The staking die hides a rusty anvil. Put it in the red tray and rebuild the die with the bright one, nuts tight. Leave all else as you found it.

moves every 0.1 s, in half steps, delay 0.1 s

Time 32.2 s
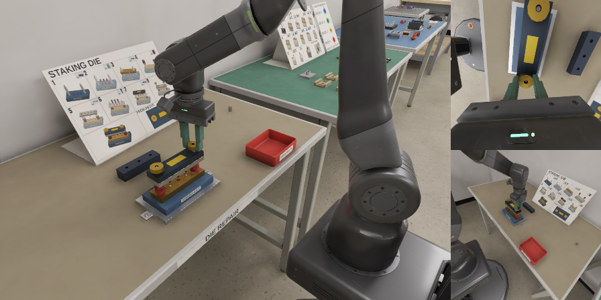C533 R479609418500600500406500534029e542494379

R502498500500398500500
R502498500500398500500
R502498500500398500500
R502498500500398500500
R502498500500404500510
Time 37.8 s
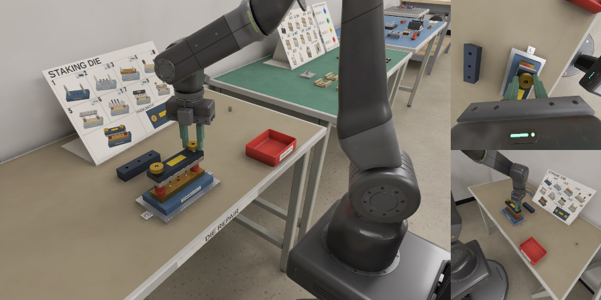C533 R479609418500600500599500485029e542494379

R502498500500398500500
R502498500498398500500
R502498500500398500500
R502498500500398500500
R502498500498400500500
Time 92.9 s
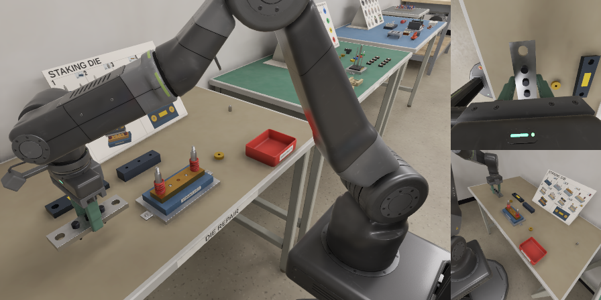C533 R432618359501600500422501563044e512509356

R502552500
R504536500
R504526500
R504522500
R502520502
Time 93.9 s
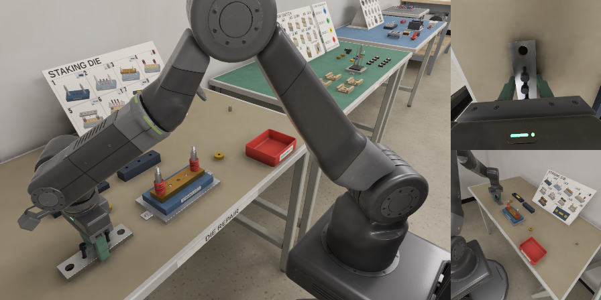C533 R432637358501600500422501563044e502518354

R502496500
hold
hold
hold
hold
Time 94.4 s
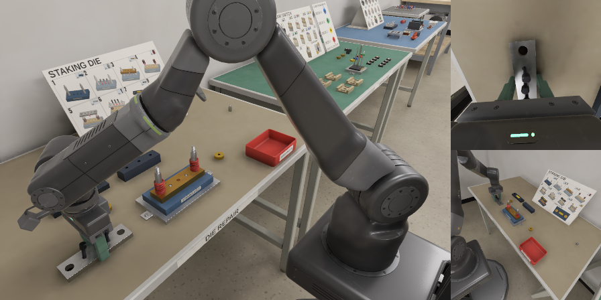C533 R432637358500600500422501563044e502518354

hold
R502500500500500500516
hold
hold
hold
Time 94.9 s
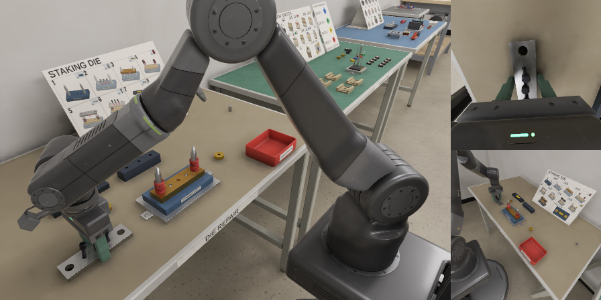C533 R432637358500600500422501563059e502518354

hold
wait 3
R502484500
R506470503
R517452516
R529442535
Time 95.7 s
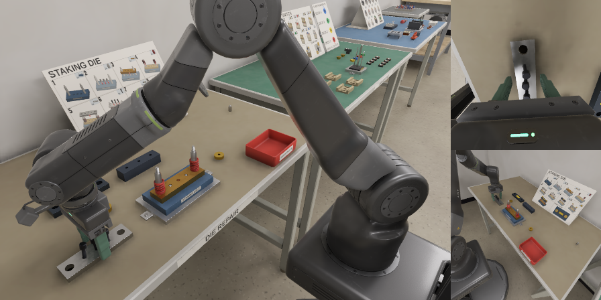C533 R433633359501600500422501563060e504516355

R543452554
R558472570
R563484578
R563488580
R563490578
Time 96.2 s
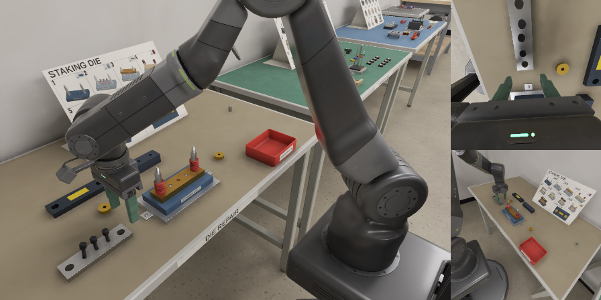C533 R446624376500600499422501563060e515506363

R565490578
R565490578
R563490578
R560498574
R552508565
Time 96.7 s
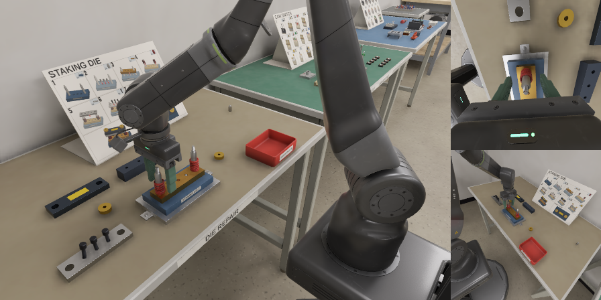C533 R463622398500600499422501563060e526500373

R536522543
R520534522
R509532507
R502520500
R502508498
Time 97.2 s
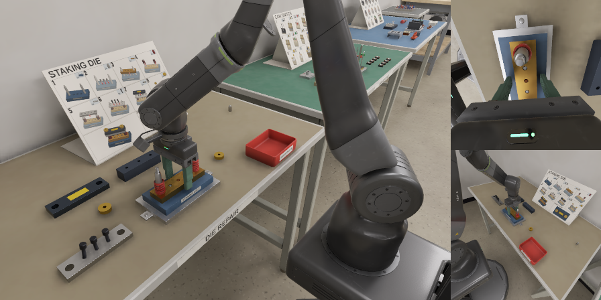C533 R470629406501600500422501563060e525501378

hold
R502498500
R502498500500500500460
R502498500500500500460
R502498500500500502460
R502500500500500502460
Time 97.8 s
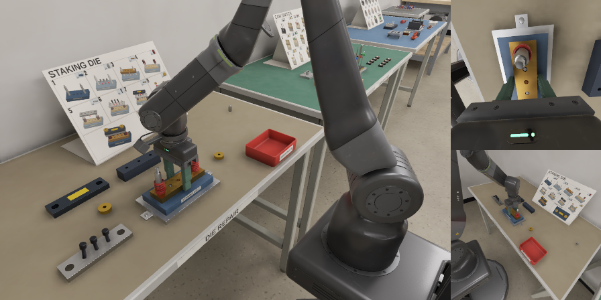C533 R470629406501600500422501563044e524501378

R502500500500500500490
R502500500500500500490
R502500500500500500490
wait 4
R502490500
R502478500
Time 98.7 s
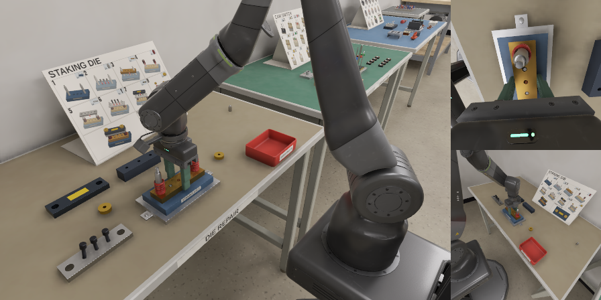C533 R470629406500600500422501563044e524501378

R502460500
R502444500502500502500
R500420500
R500404500
R502400500
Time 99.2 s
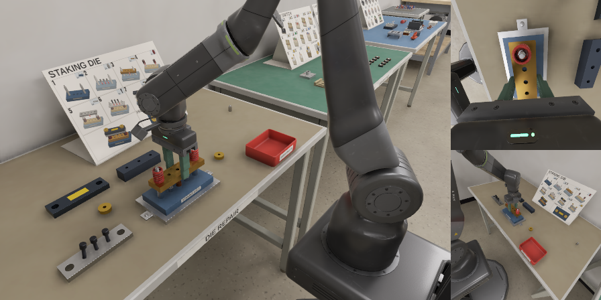C533 R470618406500600500422500563044e532497377

R502402504
R502414526
R504438549
R504486569
R503528579
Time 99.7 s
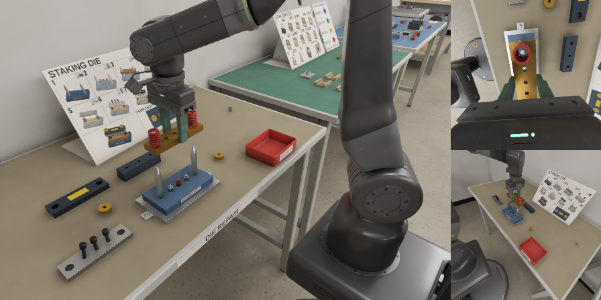C533 R470595412500600500422500563044e543493376

R505548581
R505552579
R505552577
R505552577
R507552577
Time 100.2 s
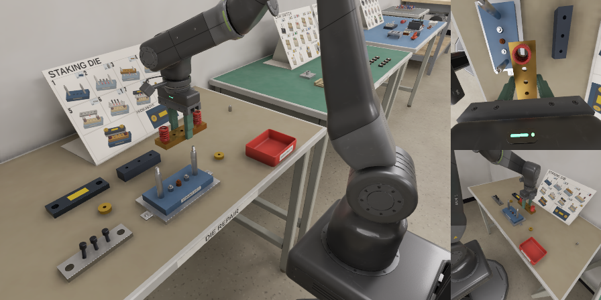C533 R471608434500600500422501563044e533499387

R505552577
R505554577
R503554573
R504550563
R504546549
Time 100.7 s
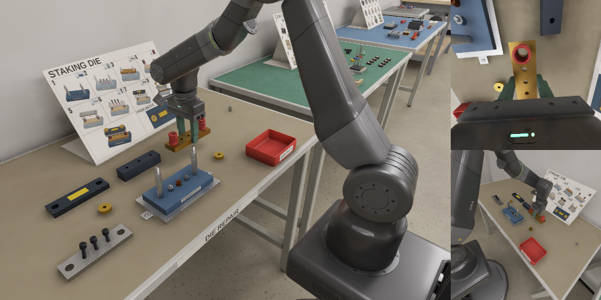C533 R472625455500600499422501563044e522509402

R503540530
R503534514
R502520504
R500510500
hold
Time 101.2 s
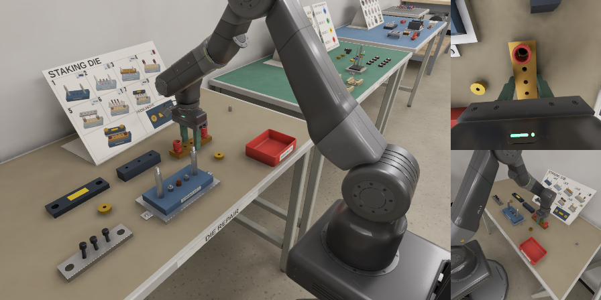C533 R472636463500600500422500563044e517516410

hold
hold
R502500498500500500516
hold
hold
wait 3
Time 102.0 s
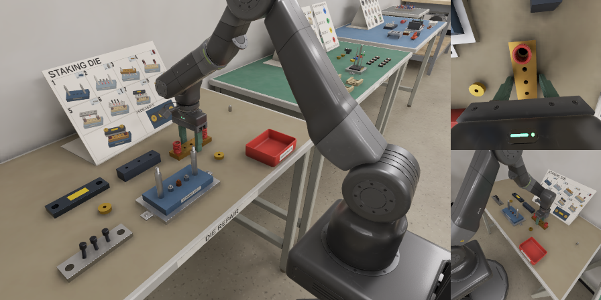C533 R472637463500600500422500563060e517516410

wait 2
R500484500
R500466500
R502438498
R500416496500500500470
R500406482
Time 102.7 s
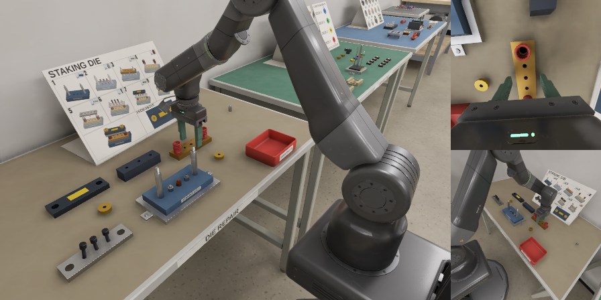C533 R472630463500600500422500563060e520513408

R499410462
R500430434
R500452412
R497466401
R497474397
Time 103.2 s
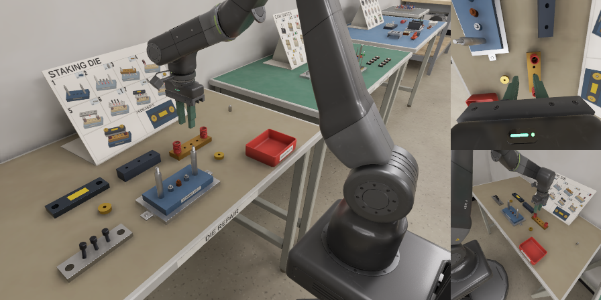C533 R472609449500600500422500563030e530502395

R497478397
R499478398
R499480398
R499488400
R498522415
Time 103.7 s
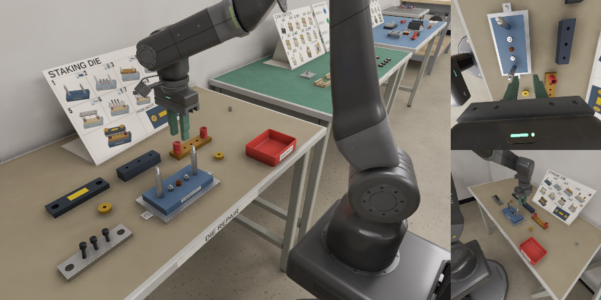C533 R471603420501600500422500563030e538495380

R500560438
R499584466
R501588490
R502578500
R502560500
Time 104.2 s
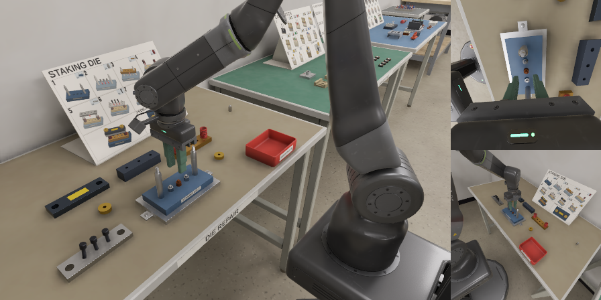C533 R470619406501600500422501563030e531498377

R504540500
R502522500
R502508500
hold
hold
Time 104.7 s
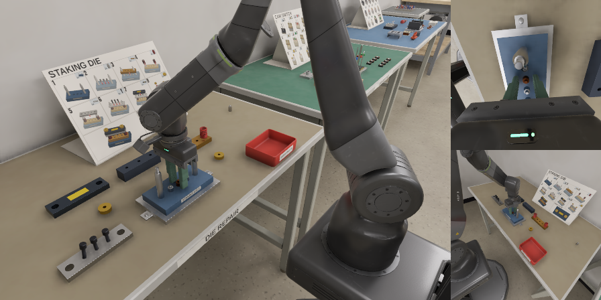C533 R470629406501600500422501563030e524501378

R502498500500500500470
hold
hold
hold
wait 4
R502488500
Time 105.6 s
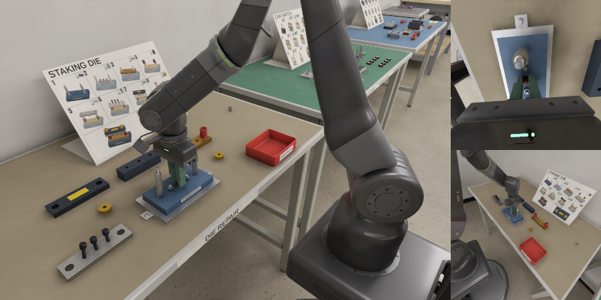C533 R470629406501600500422501563013e524501378

R502472500
R502446500
R504424500
R504406500
R510400505
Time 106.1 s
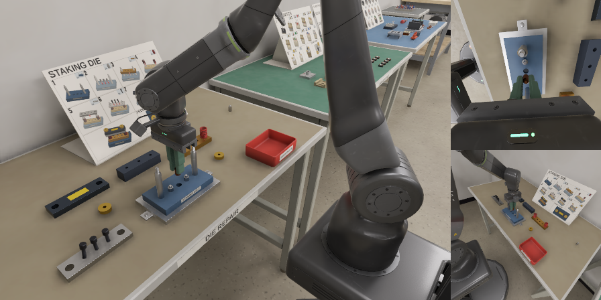C533 R470616406501600500422501563012e532497377

R532412523
R556436541
R573474555
R583504562
R586516566
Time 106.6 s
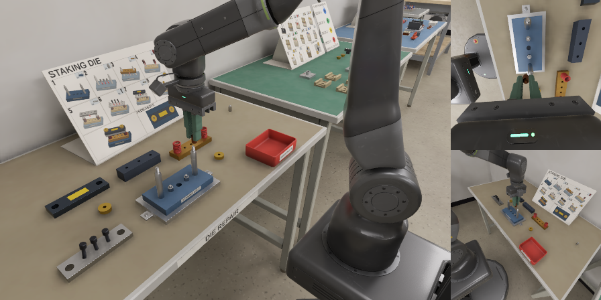C533 R483600416500600499422501563012e549491376

R588518566
R588520566
R587518564
R587518564502500500500
R588518566
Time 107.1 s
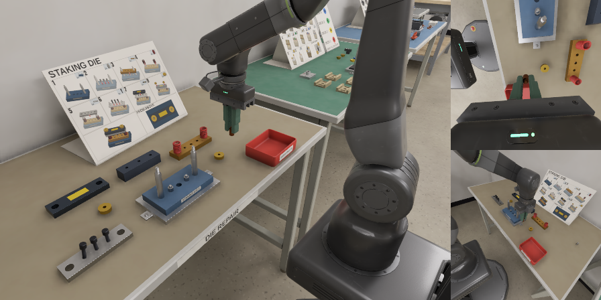C533 R507605434500600499422501563013e556490380

R586518566
R586520566
R583524564
R575530557
R556540541
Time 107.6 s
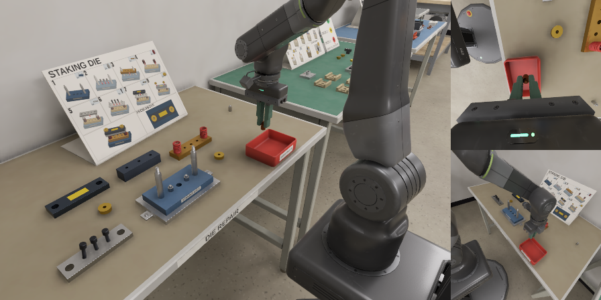C533 R530611452500600499422500563013e559491388

R536546525
R517540512
R506526503
R500510500
hold
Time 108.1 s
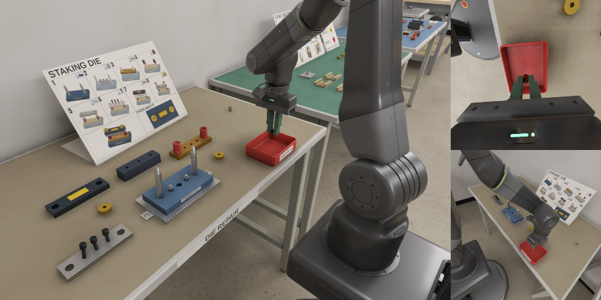C533 R537620457500600500422500563013e557493397

R500500498
hold
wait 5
R498508498
R498520498
R498536498
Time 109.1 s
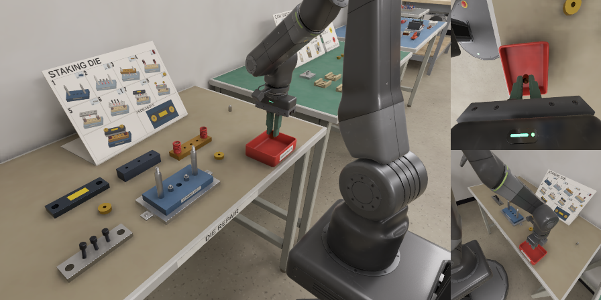C533 R537622457500600500422500563013e556494398

R498544496
R498542498
R500532498
R500520498
R500512498500500500522
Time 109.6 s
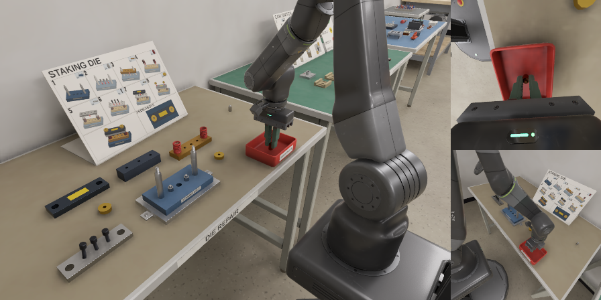C533 R536632457500600500422500563013e551497405

hold
R502500498
hold
hold
hold
R500484498
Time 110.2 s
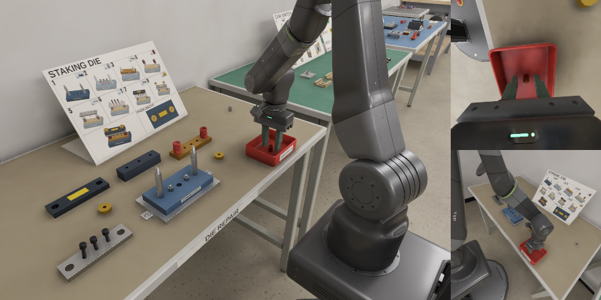C533 R536633457500600500422500563035e550498407

R498468502
R490450521
R482442543
R472456570
R464480589
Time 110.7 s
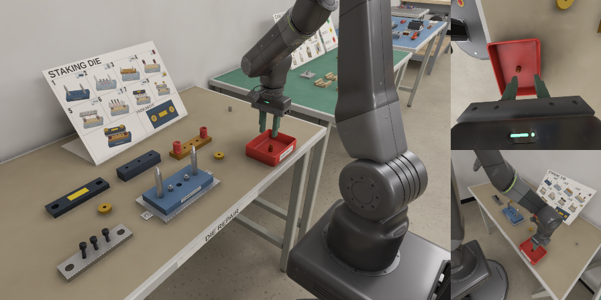C533 R533622464500600500422500563035e553496403

R459494597
R459496597
R459496597
R459496597
R459496595
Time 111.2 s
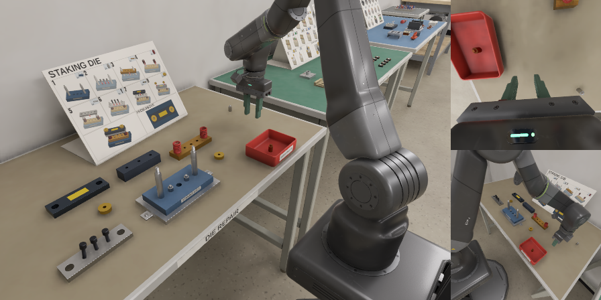C533 R522620491501600499422501563035e546505419

R459496595
R461496595
R461498595
R461500593
R462504587
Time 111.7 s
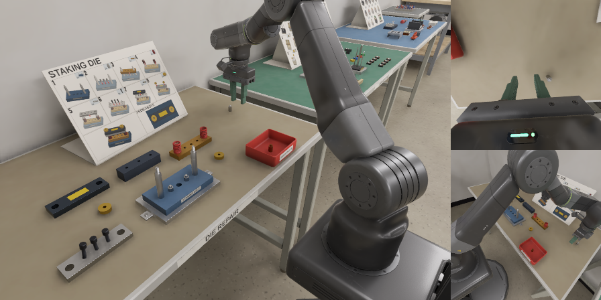C533 R511620518501600499422501563035e538522436

R472516566
R482526543
R490524521
R495518506
R500508498
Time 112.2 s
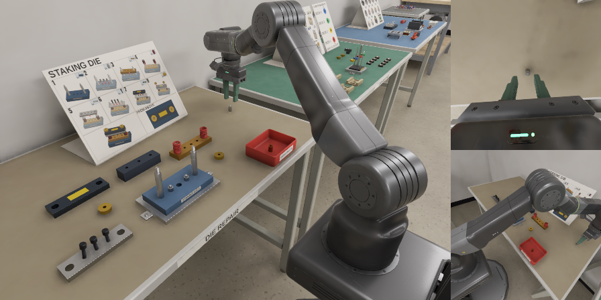C533 R505625532501600499422501563035e532538448

R500502496
hold
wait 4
R500496496
hold
hold
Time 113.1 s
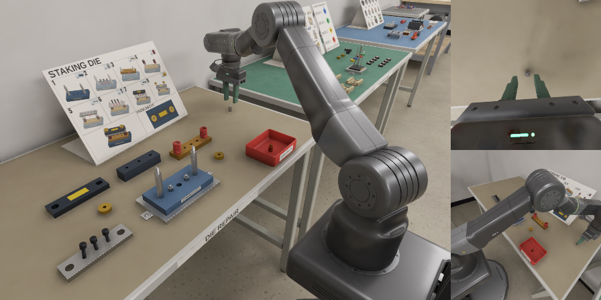C533 R505626532500600500422501563035e532539448

hold
R498508500
R496518500
R496528500
R498532498
R500526498
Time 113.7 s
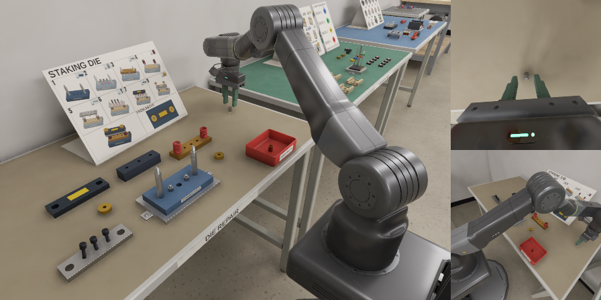C533 R504631532500600500422501563035e532541449

R500514498
hold
hold
R500498498500502500466
hold
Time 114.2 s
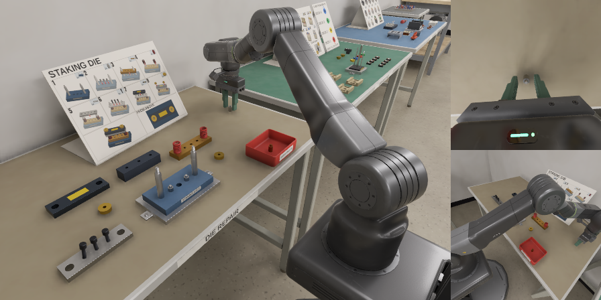C533 R504634532500600500422500563035e531542450

hold
R500498496
hold
hold
R500498498
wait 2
R500484496
